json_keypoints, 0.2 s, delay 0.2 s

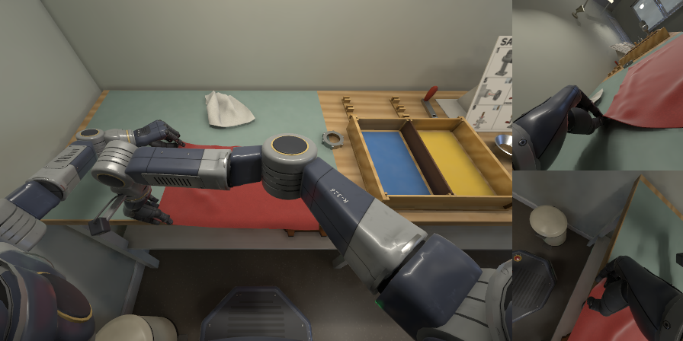R 324 253 883, -8 -46 -88, 16 87 -47, 20, tips 15 22 124, 15 71 125, 6 43 75, -10 40 66, -22 39 59. L 594 256 884, 27 -55 -79, -34 71 -62, 0, tips 15 -42 124, 17 -51 125, 6 -45 62, -11 -43 56, -22 -42 51. Base. Head 0 55. Camera 106 3 1432, 57 0 -82, 0 -100 0
{"right": {"points": [333.0, 308.8, 989.0, 320.7, 236.0, 892.3, 327.0, 270.8, 873.6], "thumb": [14.7, 22.4, 124.2], "index": [15.0, 71.4, 125.0], "middle": [6.5, 43.4, 74.7], "ring": [-9.7, 40.4, 66.2], "little": [-21.5, 38.7, 59.2]}, "left": {"points": [562.5, 322.3, 979.1, 591.0, 262.9, 878.3, 597.9, 248.7, 890.6], "thumb": [14.8, -41.8, 124.5], "index": [16.7, -50.5, 125.3], "middle": [6.5, -45.2, 62.5], "ring": [-10.5, -42.6, 56.1], "little": [-21.6, -41.7, 50.9]}, "base": [0.0, 0.0, 0.000], "head": [0.000, 0.958]}

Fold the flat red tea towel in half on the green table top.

{"right": {"points": [340.3, 308.2, 993.9, 328.0, 235.3, 897.3, 334.2, 270.0, 878.6], "thumb": [14.8, 22.1, 124.3], "index": [14.9, 71.5, 125.0], "ring": [-10.4, 40.4, 65.8], "little": [-21.2, 38.8, 59.0]}, "left": {"points": [562.7, 322.1, 979.1, 591.1, 262.9, 878.1, 598.1, 248.3, 890.8], "thumb": [19.4, -74.2, 107.2], "index": [24.0, -18.6, 107.0], "middle": [6.6, -44.4, 63.1], "ring": [-10.8, -42.9, 55.7], "little": [-20.8, -40.8, 51.5]}}
